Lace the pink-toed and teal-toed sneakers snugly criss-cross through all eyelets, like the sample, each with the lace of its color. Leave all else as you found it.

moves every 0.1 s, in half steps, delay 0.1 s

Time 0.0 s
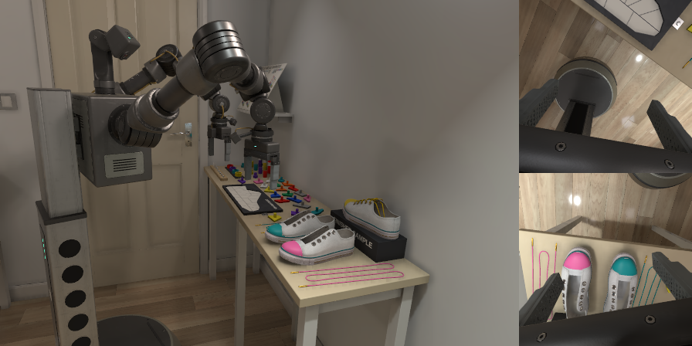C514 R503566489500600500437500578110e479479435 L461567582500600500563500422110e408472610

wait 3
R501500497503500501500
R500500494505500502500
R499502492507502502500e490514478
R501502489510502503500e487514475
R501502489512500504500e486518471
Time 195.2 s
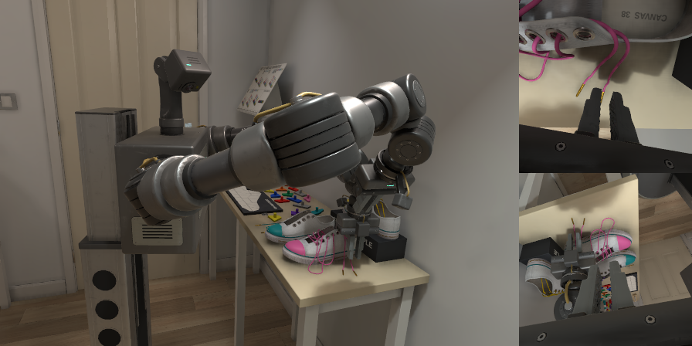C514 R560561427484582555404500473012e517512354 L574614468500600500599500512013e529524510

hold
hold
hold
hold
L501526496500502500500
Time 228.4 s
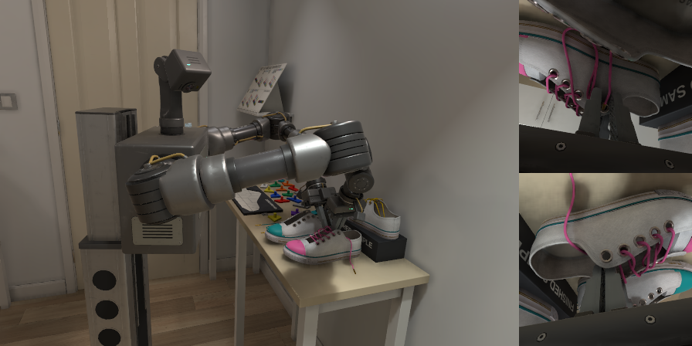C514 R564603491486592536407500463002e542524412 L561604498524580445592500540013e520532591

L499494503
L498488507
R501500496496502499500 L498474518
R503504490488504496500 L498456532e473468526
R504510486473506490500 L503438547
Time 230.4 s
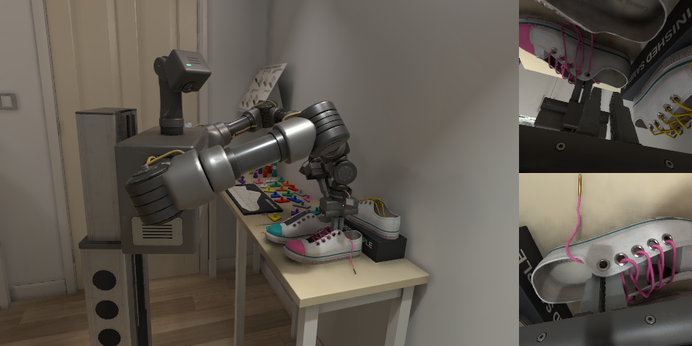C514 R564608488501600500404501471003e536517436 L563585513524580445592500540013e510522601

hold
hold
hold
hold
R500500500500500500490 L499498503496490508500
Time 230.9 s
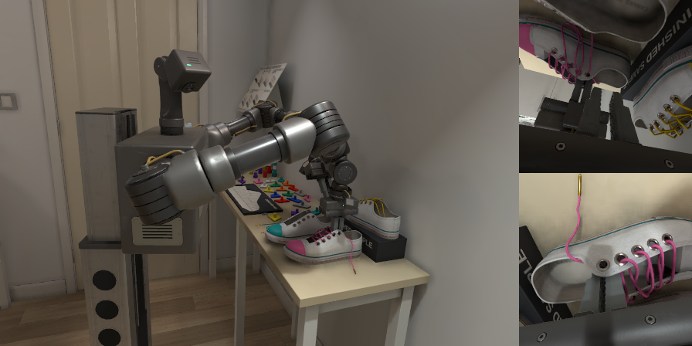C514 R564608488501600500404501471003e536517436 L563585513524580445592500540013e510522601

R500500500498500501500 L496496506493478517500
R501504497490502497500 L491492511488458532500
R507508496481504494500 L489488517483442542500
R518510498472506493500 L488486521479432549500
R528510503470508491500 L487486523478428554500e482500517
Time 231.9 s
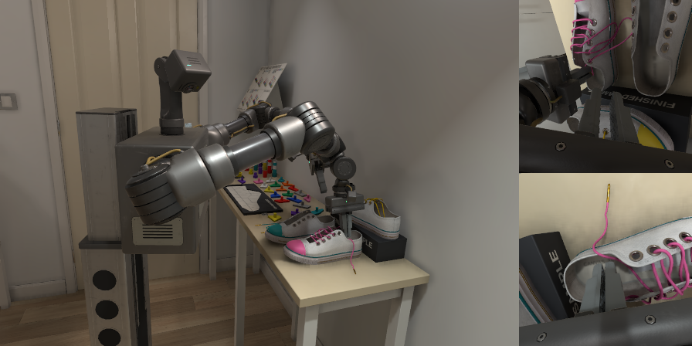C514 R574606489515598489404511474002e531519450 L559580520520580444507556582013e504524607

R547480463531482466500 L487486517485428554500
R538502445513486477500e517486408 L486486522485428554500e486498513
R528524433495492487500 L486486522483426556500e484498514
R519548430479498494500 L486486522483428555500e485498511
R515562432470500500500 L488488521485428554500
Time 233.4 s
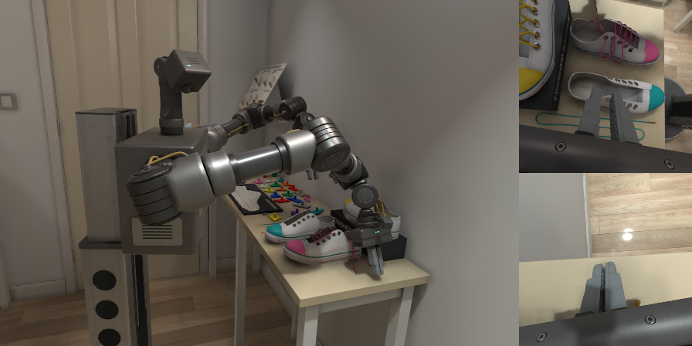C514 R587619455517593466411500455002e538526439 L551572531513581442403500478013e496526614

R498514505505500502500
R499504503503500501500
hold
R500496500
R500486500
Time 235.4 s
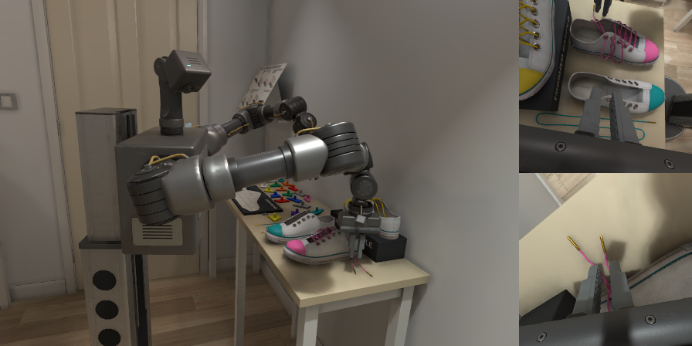C514 R575613470501600500400501505012e542526421 L551572531513581442402500478013e496526614

R498556494501488502500e507528496
R499538496
R500522500
R498510501
R500504500
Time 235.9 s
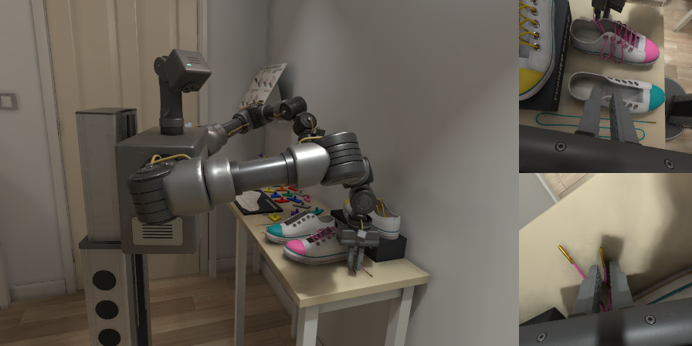C514 R575623469499600500400499499012e543531421 L551572531513581442402500478013e497526614

hold
R500504500500498500500
R500504500500498500488
hold
hold
hold
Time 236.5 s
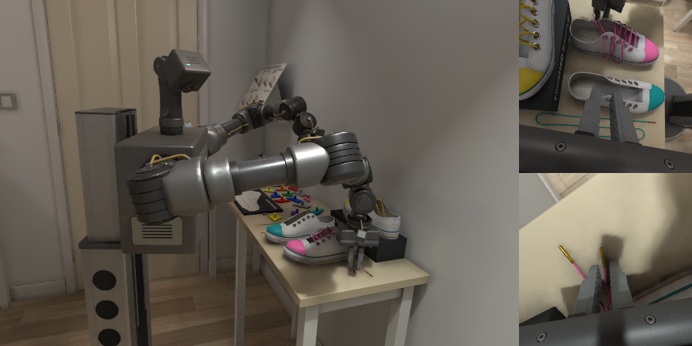C514 R575623469500600500400500498009e543531421 L551572531513581442402500478013e497526614

hold
hold
R498500501
R498494501
R500484500
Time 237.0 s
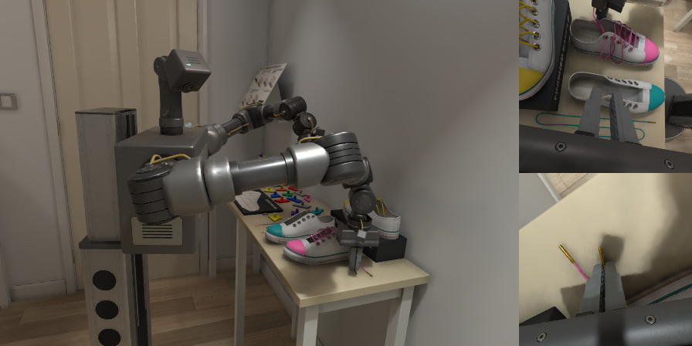C514 R575623469500600500400500498002e543531421 L551572531513581442402500478013e497526614

R500474500
R499474498
hold
hold
hold
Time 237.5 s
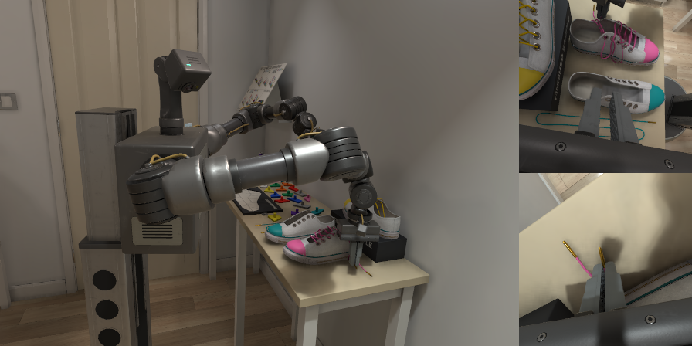C514 R574619469500600500400500498002e542529421 L551572531513581442402500478013e496526614

R501484502 L502500499
R499466503502496499500 L506500498500502500500
R499434504501474496500 L508500497
R499414503501448491500 L508500497502504499500
R501400504499422485500
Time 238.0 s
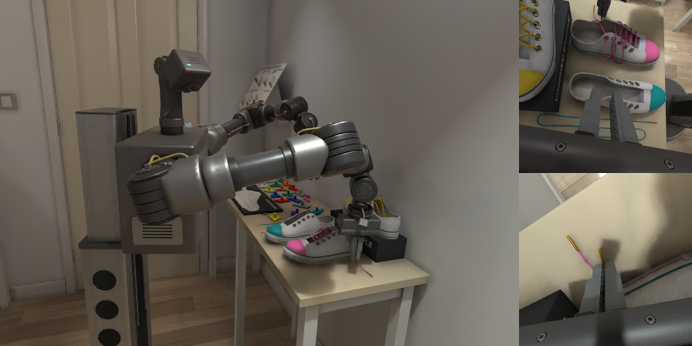C514 R575613470501600501400501493002e541524420 L552572531512581442402500479013e497526613

R499400503499406484500e465408484
R494404500501398485500e461410473
R485410494504396488500
R479422488513398494500
R474432486521400499500
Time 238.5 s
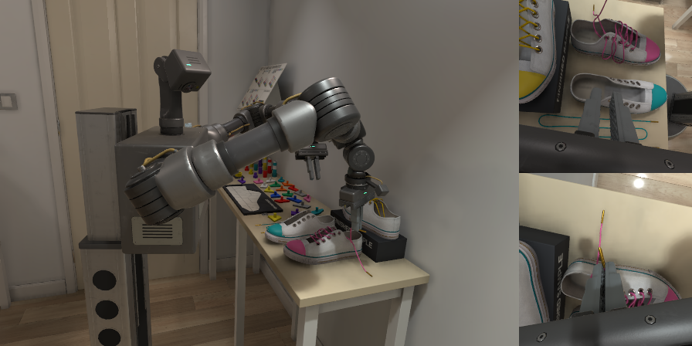C514 R573590470511599506433512427002e534504414 L553572531512581443402500480013e498525613

R471440482527404499500
R469440483530406496500
R467440484532406489500e473484410
R466436482535404484500
R469434477535406480500
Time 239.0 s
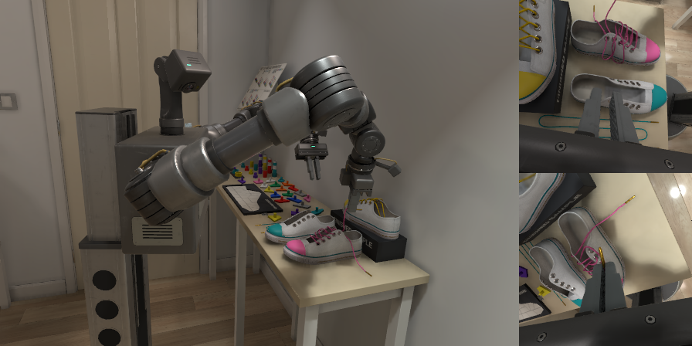C514 R566574466500595532507532405002e528497393 L553572531512581443402500480013e498525613

R475430470537410473500
R487418456536412464500
R495404442536412456500
R501390430535414448500
R504388425536416443500
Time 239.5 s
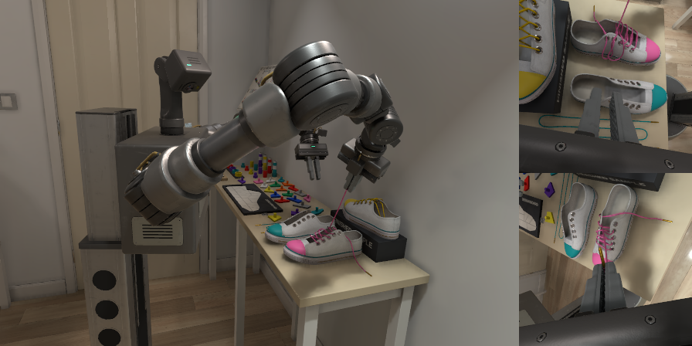C514 R562556457489583554576542450002e519495373 L553572531512581443402500480013e498525613

R506388424537420441500
R506398430534430446500
R505414441530450458500
R502434455523470475500
R501456472516486490500
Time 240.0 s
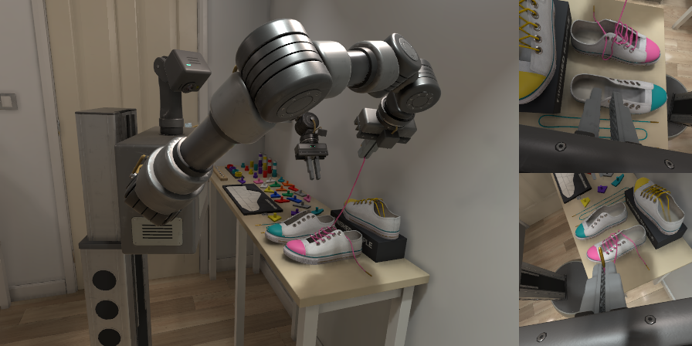C514 R563530440487571570599506513002e507491360 L553572531512581443402500480013e498525613

R501474485
R502490493504500501500
hold
R500500500500500500500
L499498498
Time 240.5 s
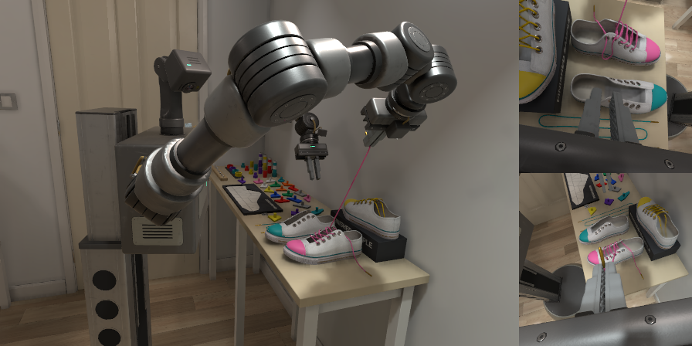C514 R563524436485565574598500519002e505493357 L553572531512581443402500480013e498525613

R498498501
hold
hold
hold
hold
R487512513496500499500
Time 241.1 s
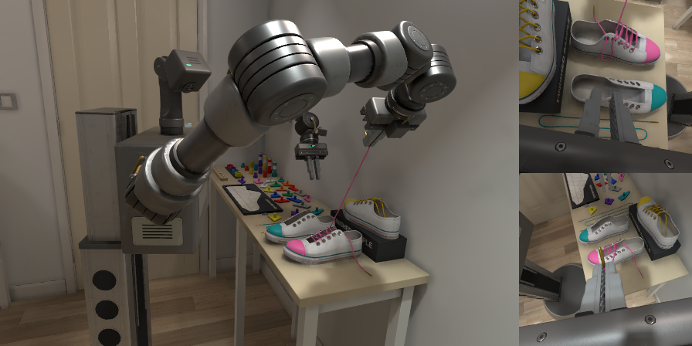C514 R563524436485566574598500520002e505492357 L553572531512581443402500480013e498525612

R474530530491500499500
R453558560482502496500e492482513
R437580581475504496500e496474527
R426596593470504493500
R428602588468504494500
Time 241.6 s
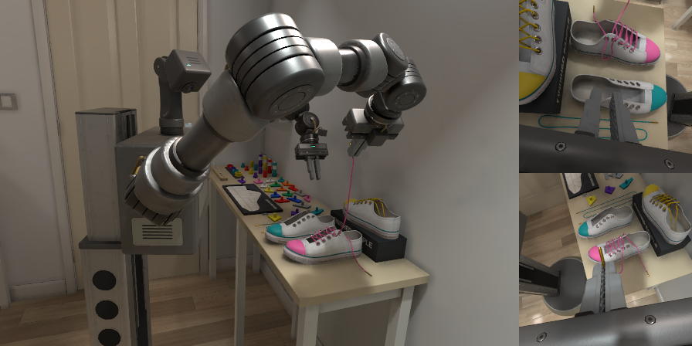C514 R555534446487573567598500518002e504490360 L553572531512581443402500480013e498525612

R444616566461502492500
R461632541455502492500
R479646518451500491500e537474616
R492648507449500492500e553496624
R515632506444498490500e556508646
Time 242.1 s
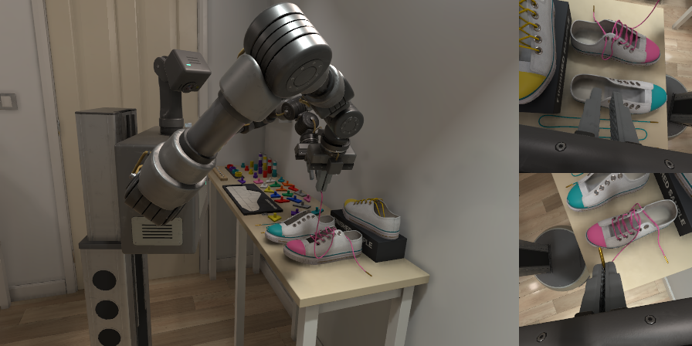C514 R543563460494592539599500517002e511483379 L553572531512581443402500480013e498525612

R538614512441496488500e550516673
R562592521443496488500e543530688
R575574529447496488500e539552683
R582554537459496491500e538570654
R582536542470498493500e531580622
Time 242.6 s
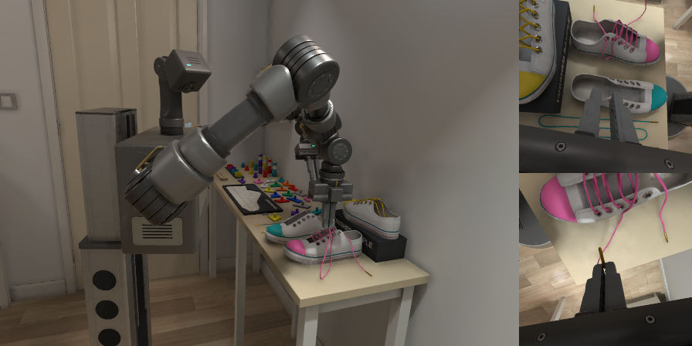C514 R553590464501600494598500519002e523489419 L553572531512581443402500480013e498525612

R569528540482500496500e524576595
R550526536486500496500e516568577
R527522524490500497500e509548552
R511516515e507530527
R502508506497500499500e503514509
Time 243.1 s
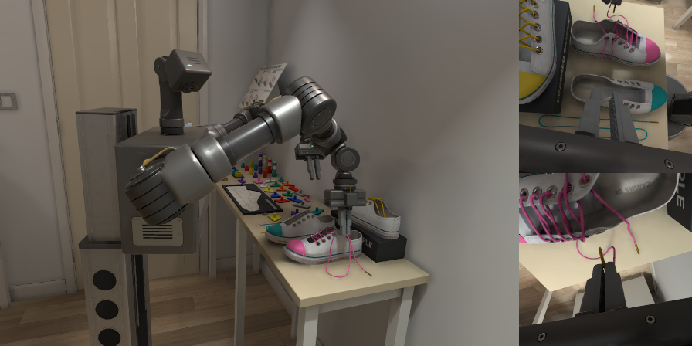C514 R567598473504597476598500520002e528506442 L553572531512581443402500480013e498525612

hold
hold
hold
hold
hold
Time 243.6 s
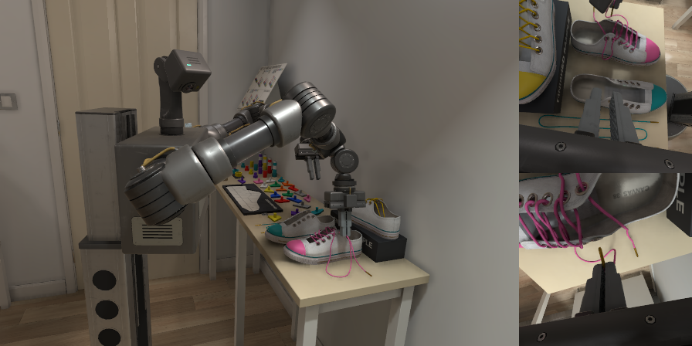C514 R567599473505597475598500520002e528507444 L553572531512581443402500480013e498525612

R501500497
hold
R502500499
hold
hold
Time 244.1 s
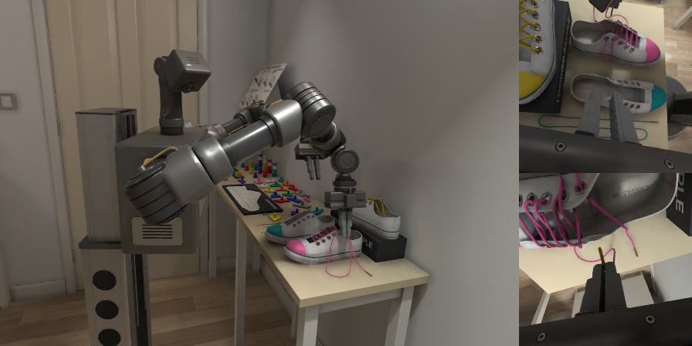C514 R567599473505597475598500520002e528507443 L553572531512581443402500480013e498525612

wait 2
R497502503500500500509
R496504508
R496504512
R496504512
R496504512
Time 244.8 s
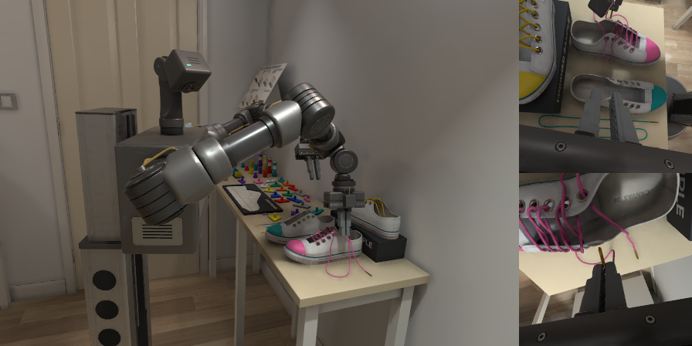C514 R567600475505597475598500520003e528508445 L553572531512581443402500480013e498525612

R498504511
R498504513
R498504511502500499500
R499504509513500502500
R499506504527500506500
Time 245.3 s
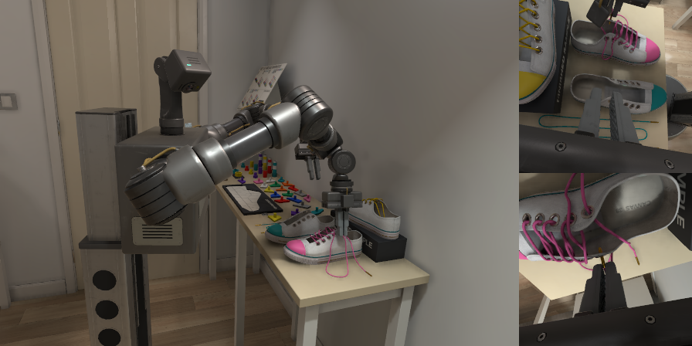C514 R566601478505597476598500520003e528509447 L553572531512581443402500480013e498525612

R500506500537500509500
R498506501541500507500 L501500496
R499506503539500508500 L502506489
R498504505539500508500 L505512477503500501500
R499504504537500509500 L512522454507500502500
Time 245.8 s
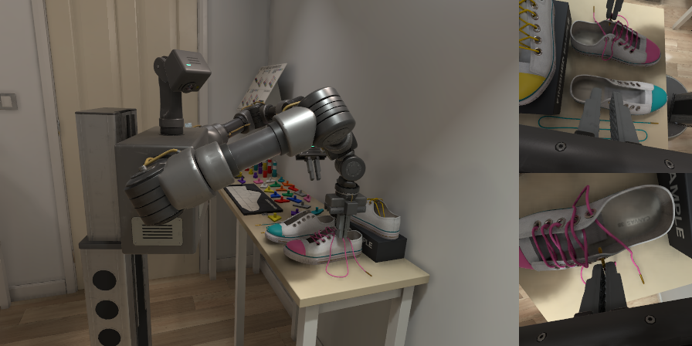C514 R566602479499600505598500520003e535510426 L553573530512581443402500480013e498525612

R499502503539500508500 L519532432511500502500e557486445
R499502503539500508509 L523542412514500504500e572484425
R498502501539500508500 L524546403516498503500
R499502503539500508500 L525548401516498503500
R499502503537500509500 L525546405515500501500
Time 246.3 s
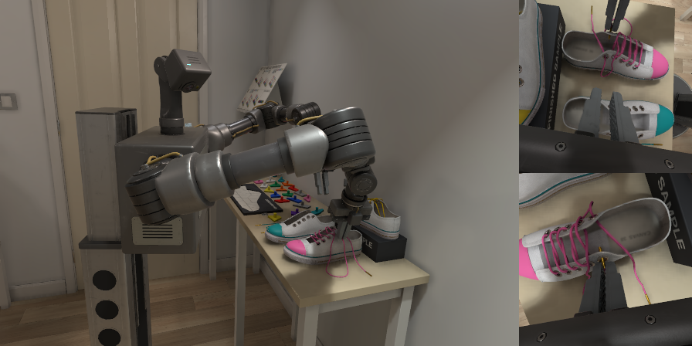C514 R566603480493593536598499520003e540518404 L558582512510587452402500480013e512523598

R499502504537500509500 L524542409513500502500
R499502503534500507500 L522538421513500502500
R499500503525500504500 L516528442
R498500501 L509518463506500500500
L503506484
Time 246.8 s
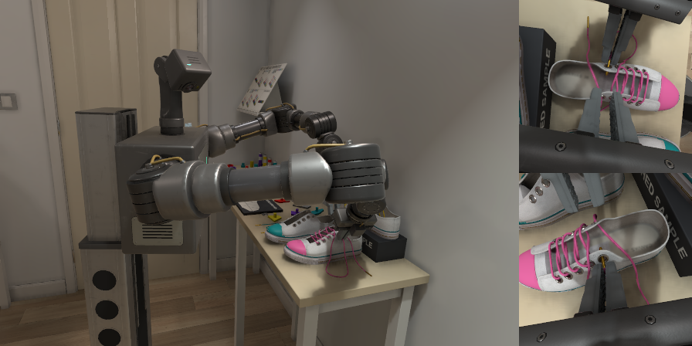C514 R566603480488580559598500520003e541530387 L563591493508592461402500480013e527523575

hold
hold
hold
hold
hold
L500522494501498502500
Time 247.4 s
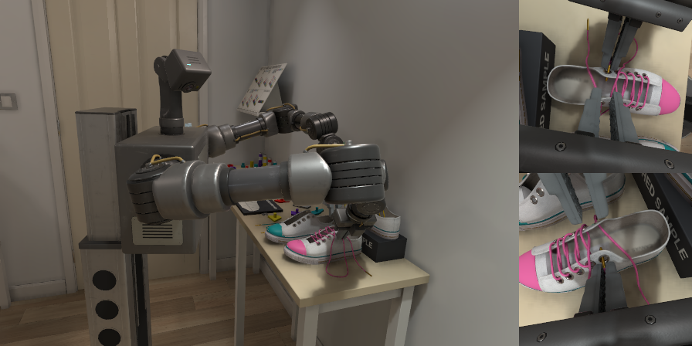C514 R566603480488580559598500520003e541531386 L563591491508592462402500480013e528523572

L501542485501496502500e510518486
L504554480
L504546482
L504534486
L501522491
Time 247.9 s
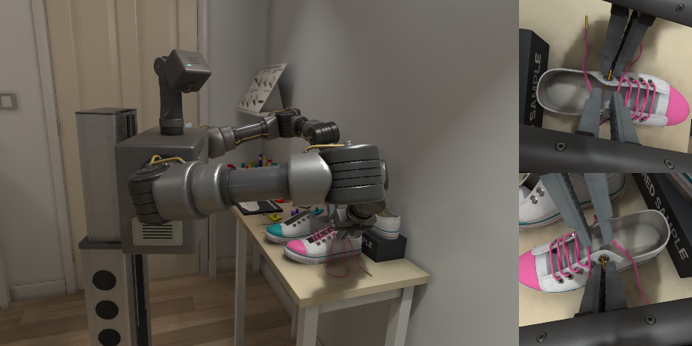C514 R566603480488580559598500520003e541531386 L564600488508592462402499478013e530528569

L501512496
L501506496500498500497
L501502497
hold
L501500497499500498503
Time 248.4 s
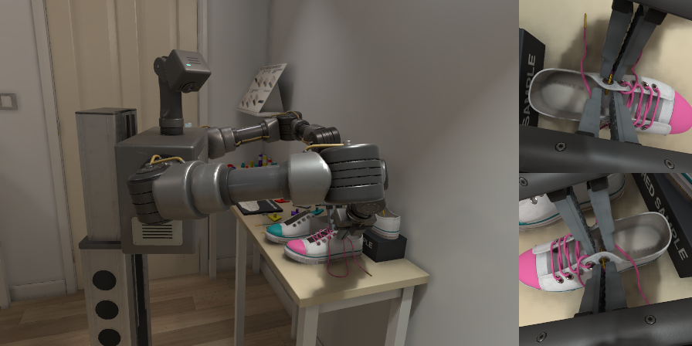C514 R566603480488580559598500520003e541531386 L564603487508592462403499477009e531530568

L500500500499500498495
L500500500497500499495
L502500499498500501494
hold
hold
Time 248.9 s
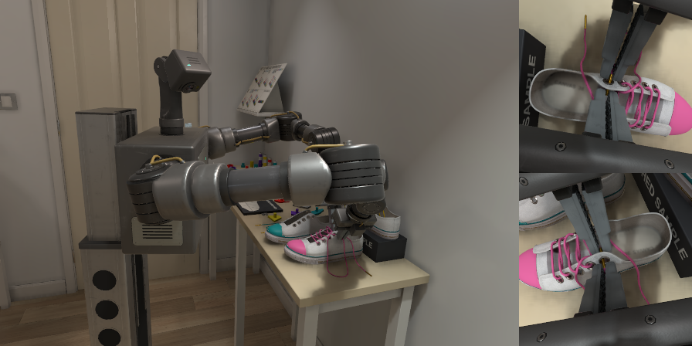C514 R566603480488580559598500520003e541531386 L564603487508592462403500478003e531530568

hold
hold
hold
hold
hold
hold
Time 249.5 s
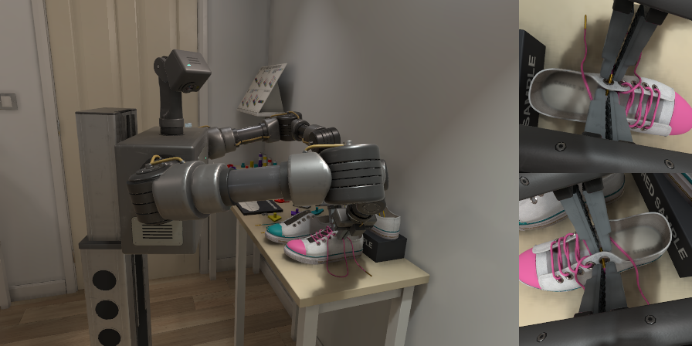C514 R566603480488580559598500520003e541531386 L564603487508592462403499478004e531530568

hold
hold
hold
hold
hold
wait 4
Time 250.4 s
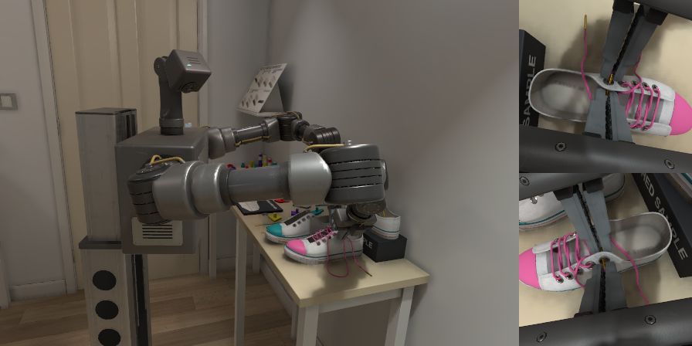C514 R566603480488580559598500520003e541531386 L564603487508592462403499478003e531530568

hold
hold
hold
hold
hold
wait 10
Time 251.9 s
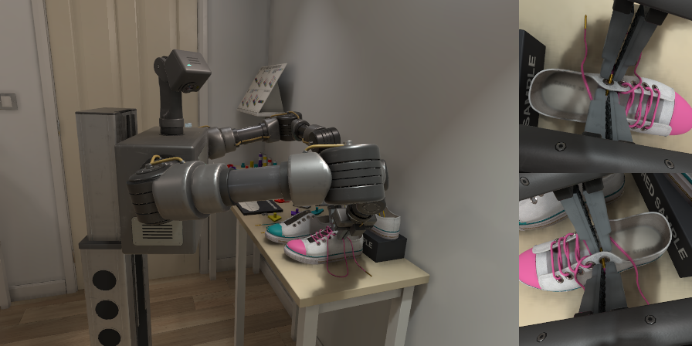C514 R566603480488580559598500520003e541531386 L564603487508592462403499478003e531530568

hold
hold
hold
hold
hold
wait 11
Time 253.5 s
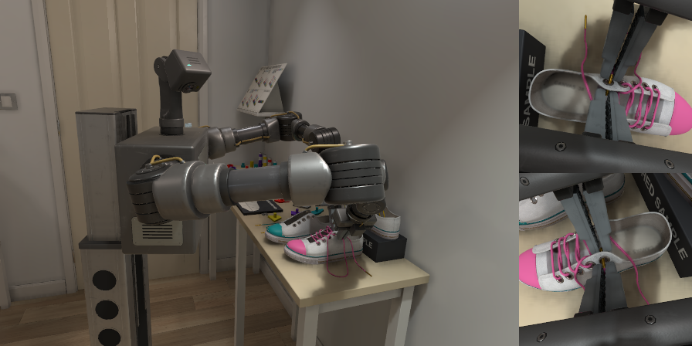C514 R566603480488580559598500520003e541531386 L564603487508592462403499478003e531530568

hold
R498500501500500500510
R498500501500500500509
hold
L498500501
R499496498
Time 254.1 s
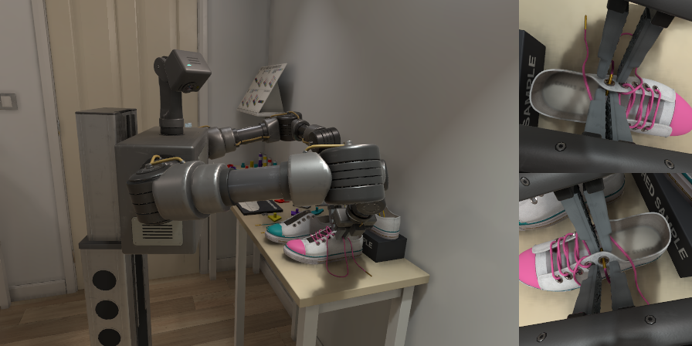C514 R566603480488580559598500520012e541531386 L564603487508592462403499478004e531530568

R502490493
R509474482 L499502503506498500500
R521454468 L499506509516496503500
R534434457 L498512511528494507500
R547424452 L497518510539494510500
